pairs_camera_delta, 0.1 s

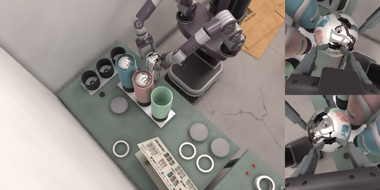R 39 -262 1486, 29 69 67, -85 51 -16, 75. L 112 -194 1461, -38 8 92, 52 -80 28, 74. Base. Camera 1574, -4 -35 -94

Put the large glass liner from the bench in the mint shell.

R: position x=+5 y=+4 z=-4 rotation rx=-0.8 ry=+0.6 rz=-0.6 grip=-3 | L: position x=-5 y=-7 z=-1 rotation rx=+0.7 ry=-0.6 rz=+0.7 grip=-3
